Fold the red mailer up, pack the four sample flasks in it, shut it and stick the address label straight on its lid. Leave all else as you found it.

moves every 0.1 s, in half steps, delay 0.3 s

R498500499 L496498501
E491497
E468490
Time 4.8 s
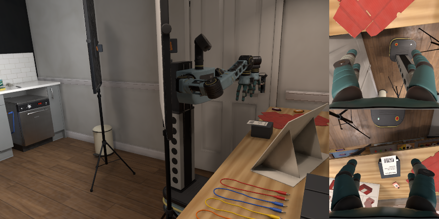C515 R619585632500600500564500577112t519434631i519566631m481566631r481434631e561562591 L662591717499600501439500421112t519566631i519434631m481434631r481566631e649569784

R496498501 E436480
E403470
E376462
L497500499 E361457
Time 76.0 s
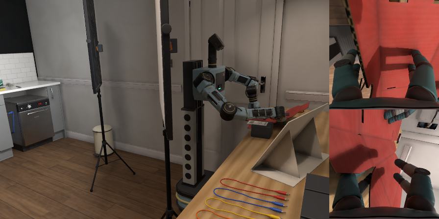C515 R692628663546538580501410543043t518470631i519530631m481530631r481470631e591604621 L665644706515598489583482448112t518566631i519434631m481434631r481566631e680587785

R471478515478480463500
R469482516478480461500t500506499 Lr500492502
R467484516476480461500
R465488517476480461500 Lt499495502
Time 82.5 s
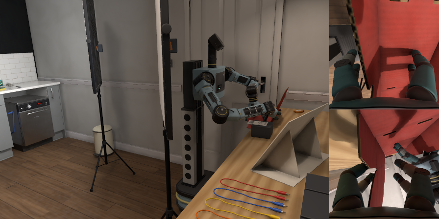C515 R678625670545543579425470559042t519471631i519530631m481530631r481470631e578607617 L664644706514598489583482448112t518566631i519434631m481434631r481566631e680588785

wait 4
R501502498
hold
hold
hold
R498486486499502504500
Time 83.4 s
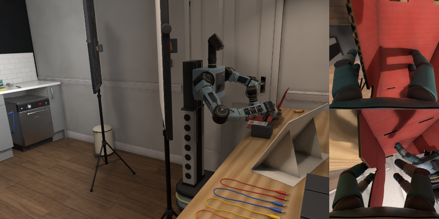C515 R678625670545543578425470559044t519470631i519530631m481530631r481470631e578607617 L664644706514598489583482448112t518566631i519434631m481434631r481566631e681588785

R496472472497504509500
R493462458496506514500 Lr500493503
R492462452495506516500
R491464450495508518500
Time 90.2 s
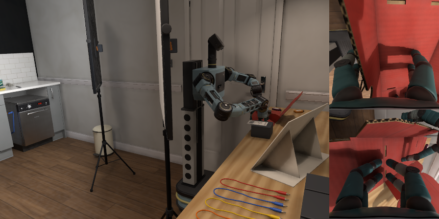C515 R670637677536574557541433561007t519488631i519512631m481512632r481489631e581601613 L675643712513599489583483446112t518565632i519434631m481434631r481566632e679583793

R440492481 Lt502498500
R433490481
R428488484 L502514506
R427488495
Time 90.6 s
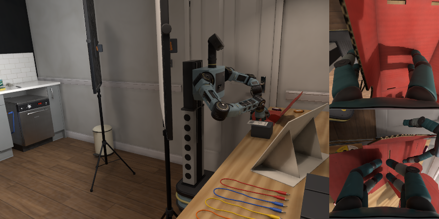C515 R662636675537574557541433561007t519488631i519512631m481512632r481489631e574599609 L675643712513599489583483446112t518566631i519434631m481434631r481566631e679583793

R427492508
R428500526
R434508543 Lr500494503
R449514559
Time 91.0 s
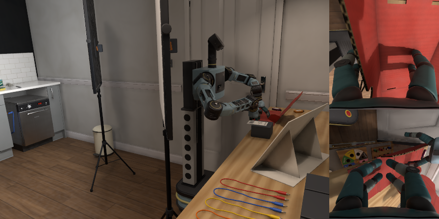C515 R652634673537574557541432561007t519488631i519512631m481512632r481489631e565597606 L675644712513599489583483446112t519566631i519434631m481434631r481566630e679583793

R473516563 L504514505
R503514551 Lr500493503
R532510530m500503501 Lt500496502
R559506501m500506502
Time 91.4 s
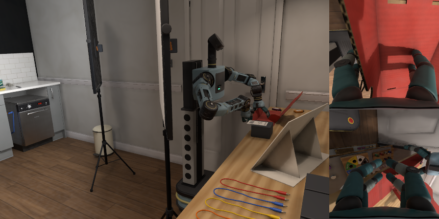C515 R641636681536574557541433561007t519488631i519512631m481509630r481489631e558597605 L675644712513599489583483447112t519567630i519434631m481434631r481567630e679583793

R576502481m500511504 Lt499494503r500491504
R585500476m500514505 Lt499492503r500490504
R585500484500498500500m500517507 L496514501
R583502498m500520507 Lt499491504
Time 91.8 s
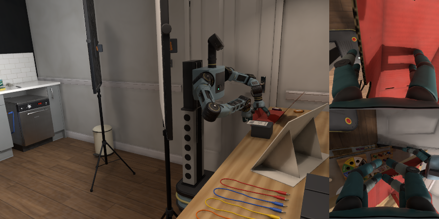C515 R648637682536574557541433561007t519488631i519512631m481501626r481488631e565600607 L676644712514598489584483448112t520570630i519434631m481434631r481568630e678583794

R579502511m500520507 Lr500489504
R569500527m500520507 Lt499491504
R556500539m500517506 L496512501
R541500546m500511504 Lt499490503
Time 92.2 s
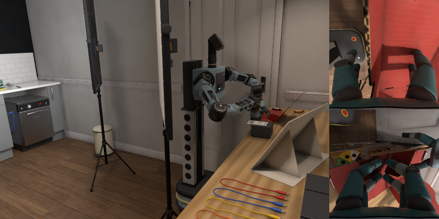C515 R660637679536574557541433562007t519488631i519512631m481506628r481488631e572601609 L676644712514598489584482448112t519569630i519434631m481434631r481568631e678583794

R530500543m500497500 Lt499489503r500489504
R518500530i500502501m500490497 L494512502
Rm500488496 Lr500489503
Ri500503502 Lt499490503
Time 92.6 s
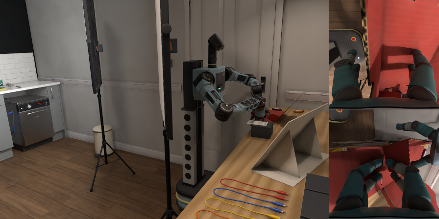C515 R669637686535574557541433562005t519488631i519510630m481524635r481488631e582602614 L676644712514598489583482448112t519568631i519434631m481434631r481567631e678583794

Ri500504502 Lr500489503
R500500500
Rm500499500
Lr500489504
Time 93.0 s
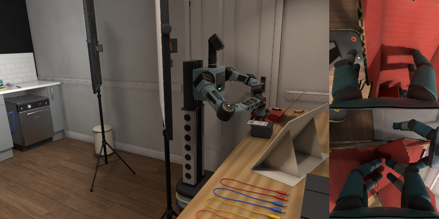C515 R671637688535574557541433562005t519488631i519510631m481513631r481488631e585603617 L676644712514598489583482448112t519567631i519434631m481434631r481566631e678583794

R497500497500502500500i500503501 Lt499490504
R490496476500506500500
R482492453500512500500i500503501 Lt499489504
R466484437503516497500e440484460 L494514502
R451474435506520494500
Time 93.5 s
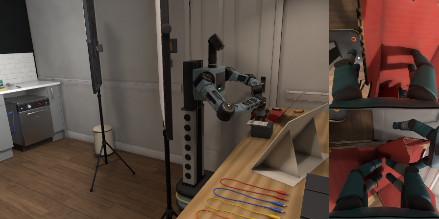C515 R671637688536574557541433562007t519488631i519511631m481512631r481488631e585603616 L676644712514598489583482448112t518567631i519434631m481434631r481566631e679583794

R434462441512522490500i500500499 Lr500488504
R422456449515522489500i500498499
R414458459519522486500
R412466471518524484500
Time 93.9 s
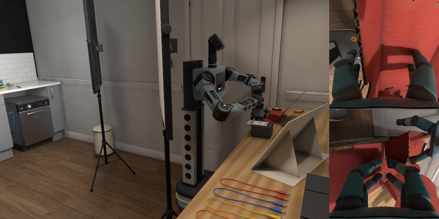C515 R665634678543572555545431556009t519488631i519514632m481512631r481488631e572600609 L676644712514598489583482448112t518567631i519434631m481434631r481566631e678583794

R413478483518524482500
R419486494516520485500 Lt499488504
R444492500512514490500
R470496503
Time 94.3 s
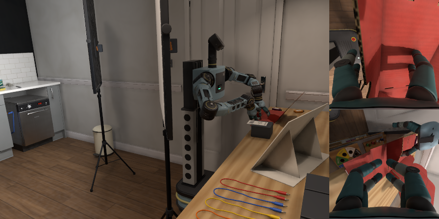C515 R653628671555564554546423544007t519488631i519512631m481512631r481488631e555596604 L676644712514598489583482448112t518567631i519434631m481434631r481566631e678583794

hold
hold
hold
hold
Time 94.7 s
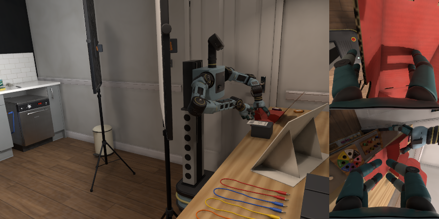C515 R643625670564556553544417534007t519488631i519512631m481512631r481488631e541589603 L676644712514598489584482448112t518566631i519434631m481434631r481566631e679583794

Lt500488503
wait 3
L490514503t499489504
L486512502
L480512502
L471512501
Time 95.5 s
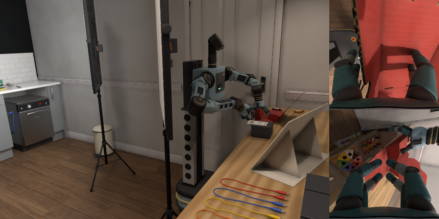C515 R642626670564556553544417534007t519488631i519512631m481512631r481488631e540589603 L676644712514598489583482448112t519565631i519434631m481434631r481566631e679583794

L465514500r500489504
L463514501
L463514501t500489504
L465514500
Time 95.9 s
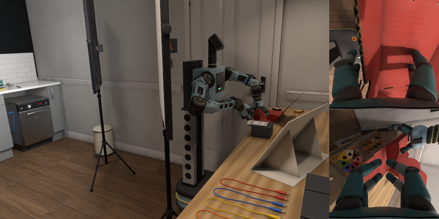C515 R642626670564556553544417534007t519488631i519512631m481512631r481488631e540589603 L673644712514598489584482448112t518566631i519434631m481434631r481566631e679584793

L469514501
L477514501
hold
hold
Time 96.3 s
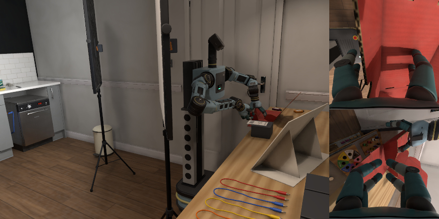C515 R642626670564556553544417534007t519488631i519512631m481512631r481488631e540589603 L669644712514598489584482448112t519567631i519434631m481434631r481567631e679585792

L490514503r500487505
hold
Lt499488503r500486504
R488502493501500498500t500488500i500512500m500512500r500488500 L492510502
R469506482503500495500t500486500i500514500m500514500r500486500 L492502502
R449514470506500492500 L492494502
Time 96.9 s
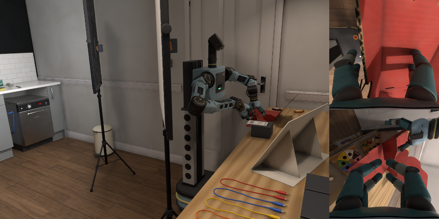C515 R642626671564556553544417534007t519488631i519512631m481512631r481488631e540589603 L668644712515598489584482448112t519567631i519434631m481434631r481567631e679586791

R436522461508500491500 L494488502t499490503
R437532459509502489500 L497484503
R447538462509504489500 L499482504504502505500t499497502r500494502
R458542465509504489500 L500480508t500501500r500498500
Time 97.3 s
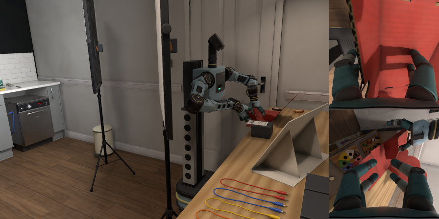C515 R638627668565554554543416533031t519476631i519523631m481523631r481477631e535584603 L667643712513599489584483448112t518562632i519434631m481434631r481563632e679585791

R468556472509504489500 L502480514503504503500t501508498r500507498
R479572479509504487500 L504480520t501509497r500510497
R488586483510506484500e475582535 L506480525501504504500r500510497
R494594487511508482500 L507480531501504504500
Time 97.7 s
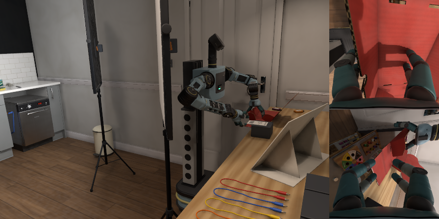C515 R629632662569546556538411527035t519474631i519526631m481525631r481474631e527574604 L667640712511599491583486447106t517556634i519434631m481434631r481555635e679584791

R496594493509510487500e467612564 L509484535501504504500t500502499
R501588502505510490500e477602568 L510488539
R507576508503508495500e488588564 L508492539502502501500
R512564513503506495500e497576559 L507494538502502501500
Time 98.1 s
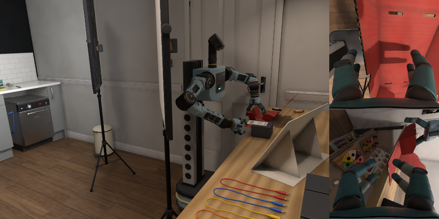C515 R627645658574537557530407521035t519474631i519526631m481525631r481474631e524584609 L668637716509599492583488445112t518565632i519434631m481434631r481565632e678581795

R510546512e500552542 L504498528
Re503528522
hold
hold
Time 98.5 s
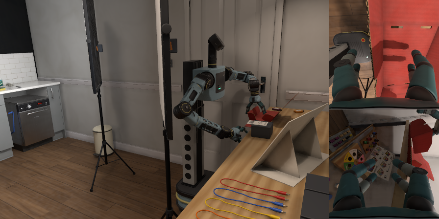C515 R628658659578531554526405516035t519474631i519526631m481525631r481474631e521600620 L669635722507599492582490443112t518566631i519434631m481434631r481566631e676578802

hold
hold
Lt500495500i500505500m500506500r500495500
hold
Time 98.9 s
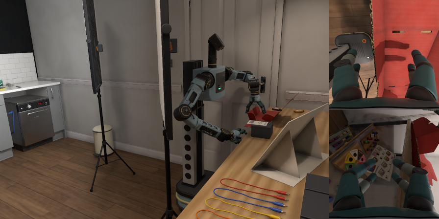C515 R629661660579530554526405515035t519474631i519526631m481525631r481474631e521604623 L670635724507600493582490443112t518566631i519434631m481434631r481566631e675577804

Lt500495500m500506500
Lt500495500i500504500m500505500r500496500
Lt500495500i500504500m500506500r500496500
Lt500495500i500504500m500505500r500496500
Lt500495500i500504500m500505500r500496500
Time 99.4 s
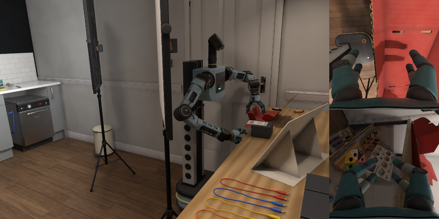C515 R629661660579530554526405516035t519474631i519526631m481525631r481474631e521604622 L670635724507600493582490443105t518561631i519439631m481441631r481561631e675577804

Lt500495500i500504500m500505500r500496500
Lt500495500i500504500m500505500
Lt500495500i500504499m500505500r500497499
Lt500495500i500504499m500505500r500497499
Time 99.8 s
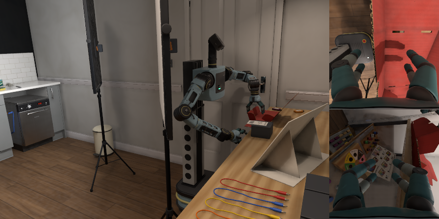C515 R629661660579530554526405516035t519474631i519526631m481525631r481474631e521604622 L670635724507600493582490443095t518555631i519443632m481446631r481556632e675577804

Lt500495500i500504500m500505500r500496500
Lt500495500i500505500m500505500r500495500
Lt500495500i500506500m500505500r500495500
Lt500495500m500505500r500495500
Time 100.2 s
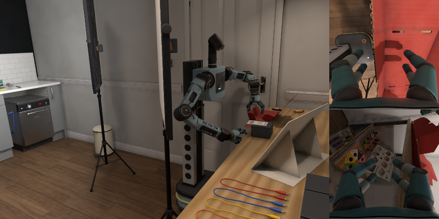C515 R629661660579530554526405516035t519474631i519526631m481525631r481474631e521604622 L670635724507600493582490443083t518548631i519449631m481452631r481552631e675577804

Lt500495500i500505500m500505500r500495500
Lt500495500i500505500m500505500r500495500
Lt500495500i500505500m500505500r500495500
Lt500495500i500505500m500505500r500495500
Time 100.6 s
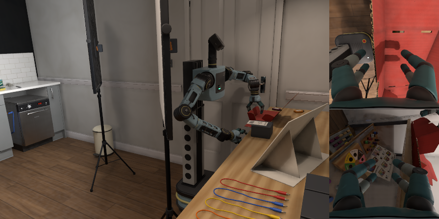C515 R629661660579530554526405516035t519474631i519526631m481525631r481474631e521604622 L670635724507600493582490443073t518543631i519454631m481457631r481547631e675577804

Lt500495500i500505500m500505500r500495500
Lt500495500i500505500m500505500r500495500
Lt500495500i500505500m500505500r500495500
Lt500495500i500505500m500505500r500495500
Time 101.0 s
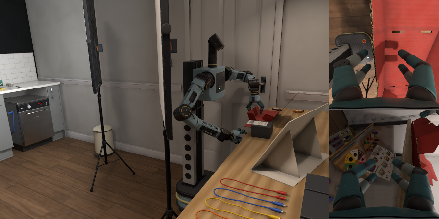C515 R629661660579530554526405516035t519474631i519526631m481525631r481474631e521604622 L670635724507600493582490443061t518537631i519459631m481462631r481542631e675577804

Lt500495500i500505500m500505500r500495500
Lt500495500i500505500m500505500r500495500
Lt500495500i500505500m500505500r500495500
Lt500495500i500505500m500505500r500495500
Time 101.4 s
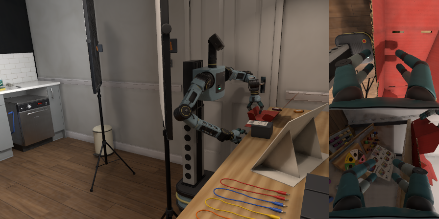C515 R629661660579530554526405516035t519474631i519526631m481525631r481474631e521604622 L670635724507600493582490443050t518531631i519464631m481468631r481537631e675577804

Lt500495500i500505500m500505500r500495500
Lt500495500i500505500m500505500r500495500
Lt500495500i500505500m500505500r500495500
Lt500495500i500505500m500505500r500495500
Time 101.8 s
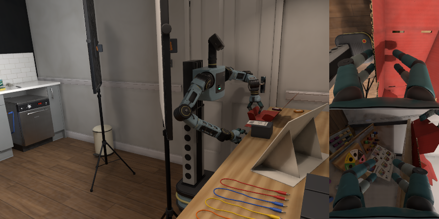C515 R629661660579530554526405516035t519474631i519526631m481525631r481474631e521604622 L670635724507600493582490443037t518524631i519471631m481474631r481530631e675577804

Lt500495500i500505500m500505500r500495500
Lt500495500i500505500m500505500r500495500
Lt500495500i500505500m500505500r500495500
Lt500495500i500505500m500505500r500495500
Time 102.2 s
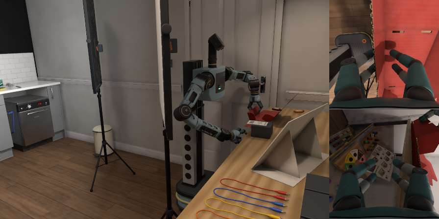C515 R629661660579530554526405516035t519474631i519526631m481525631r481474631e521604622 L670635724507600493582490443027t518518631i519475631m481479631r481526631e675577804

Lt500495500i500505500m500505500r500495500
Lt500495500i500505500m500505500r500495500
Lt500495500i500505500m500505500r500495500
Lt500495500i500505500m500505500r500495500
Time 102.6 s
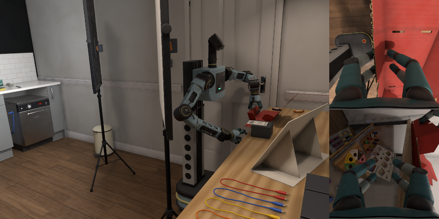C515 R629661660579530554526405516035t519474631i519526631m481525631r481474631e521604622 L670635724507600493582490443015t518512631i519481631m481484631r481520631e675577804

Li500505500m500505500r500495500
Lt500499500i500505500m500501500r500495500
Li500505500m500500499r500495500
Li500500499r500495500
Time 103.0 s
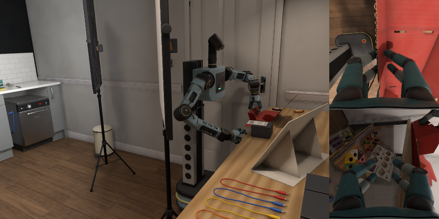C515 R629661660579530554526405516035t519474631i519526631m481525631r481474631e521604622 L670635724507600493582490443004t518507631i519487631m481489631r481514631e675577804

Li500500499r500495500
Lt500496498i500505498m500505498r500496498
Lt500485493i500522490m500521490r500482490
Lt500477486i500535478m500534479r500470479
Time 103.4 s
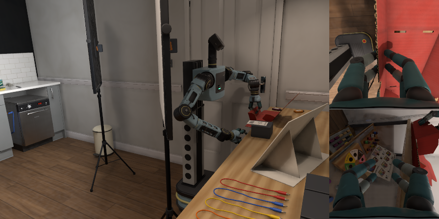C515 R628661660579530554526405516035t519474631i519526631m481525631r481474631e521604622 L670635724507600493582490443001t518507632i519489632m481489631r481509631e675577803

R499500502 Lt500473481i500539471m500537472r500466472
Lt500474482i500537472m500536473r500466473
R501500502 L500500500501500502500r500467474
R504500507 L502498499504500507500
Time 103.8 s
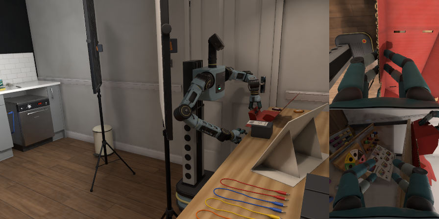C515 R628661660579530554526405516035t519474631i519526631m481525631r481474631e521604623 L670635724507599493582490443000t518504630i519492631m481492630r481505630e675577803

R510502512 L506498498508500512500
R516502518 L507498496512500519500
R522500523 L506500494515500523500
R525500526 L508500493518500526500
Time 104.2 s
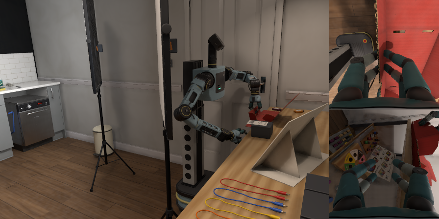C515 R629662660579530554526405516035t519474631i519526631m481525631r481474631e521604623 L670635724505600494582493443000t518504630i519492631m481492630r481504629e675577803

R528500529 L508500493519500528500
R525500528 L510500493519500528500
R525500526 L508502493518500526500
R522500523 L508502493518500524500
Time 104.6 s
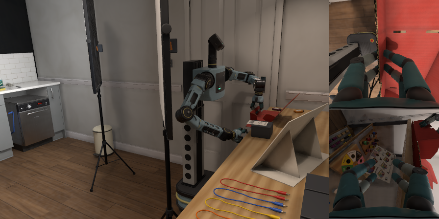C515 R633662664579530554526405516035t519474631i519526631m481525631r481474631e524607623 L671635723492600504582509443000t518504630i519492631m481492630r481504629e678578798

R518500519 L505502496515500521500
R513500515 L503502497
Lt500476484i500538471m500536472r500468475
hold
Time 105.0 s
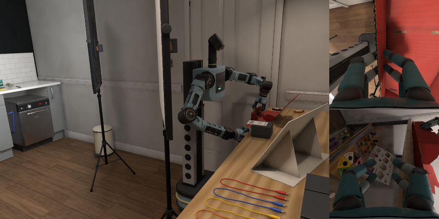C515 R638662669579530554526405516035t519474631i519526631m481525631r481474631e528610623 L673635722476596515579529445000t518504630i519491631m481492630r481504629e681581790

hold
hold
R498486501 L497500503496500495500
R499474502 L495500504492500488500
R499460504 L493502504488500483500
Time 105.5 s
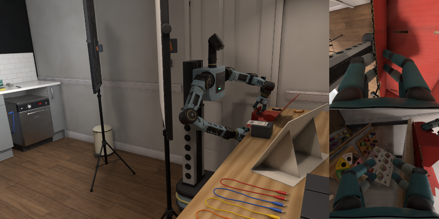C515 R639662670579530554526405516035t519474631i519526631m481525631r481474631e529611623 L673635722473595517578531446000t518503630i519491631m481492630r481504629e681581789

R500452508501498502500 L493502504488500481500
R503446510 L493502504489500485500
R507442510500496500500 L495502504490500488500t500477485i500538470m500537471r500469476
R511438515500496500500
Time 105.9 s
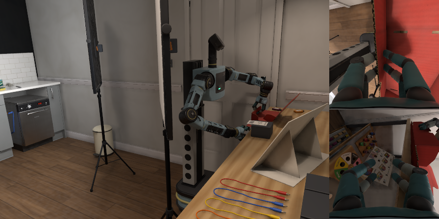C515 R639659670579530554526405516035t519474631i519526631m481525631r481474631e529609621 L673635722479597513579525444000t518503630i519491631m481492630r481504629e680581791

R514434519498494501500 L497502503497500497500
R517432522499494502500
R519432521497492503500
R522432516495492506500 L502504499504500505500
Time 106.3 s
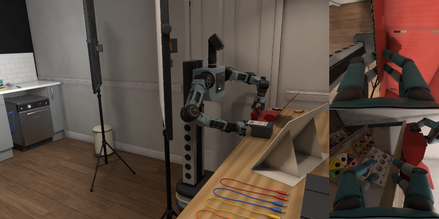C515 R640648672577531555527405516035t519474631i519526631m481525631r481474631e534600612 L672635722487599507581515443000t518503630i519491631m481492630r481504629e679580795

R522434512494490506500m500501500e588402446 L503504497507500510500
R525438505492490509500 L503504497510500514500
R526442504491488511500m500503501 L504502499509502514500
R533444505489486512500m500504501 L502502499508502512500
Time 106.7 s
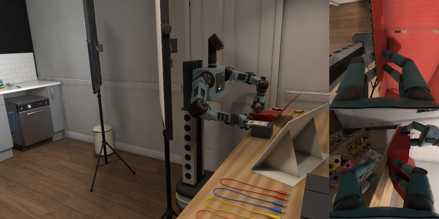C515 R643637676574533558528406519035t519474631i519525631m481524631r481474631e548586601 L672635722486599508581516444000t518503630i519491631m481492630r481504629e679580794

R540448507485484513500 L502504499507502510500t500478486i500539469r500469477
R545454509483482513500m500505501 L500506500507500508500
R547462511484482515500 L501506502506502506500
R545468511485484513500 L499504504504502505500
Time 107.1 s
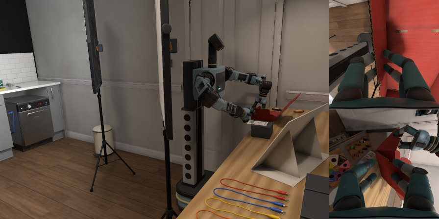C515 R648628676568540561532408525034t519474631i519525631m481523631r481474631e562569597 L673635722479597513579525445000t519503629i519491631m481492630r481505629e681581791

R542472514487486512500
R533480511490490507500i500503500m500504500
Ri500504501m500502500
Ri500506501m500501500 Lt500480487i500541467m500534472
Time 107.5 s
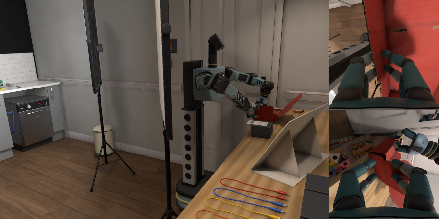C515 R655622678559551563536414536032t519474631i519523631m481526631r481474631e576553600 L674635721475596515579529446000t519502629i519489632m481494630r481506629e681581790

R505496503500500500500
R505496503i500507501m500500501
Ri500508502m500499500
R504496501502498499500i500509502
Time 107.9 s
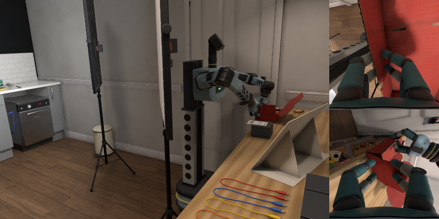C515 R658621679555555563537416540031t519474631i519522630m481527631r481474631e579549602 L674635721475596514580529447000t519501629i519489632m481494630r481507629e681581790

R504496499502494499500 L495506504503506503500t500481488
R503496497502488499500i500509502
R503496495500482500500i500509501 L495506504506506505500
R503498495500478500500i500509501e493530492
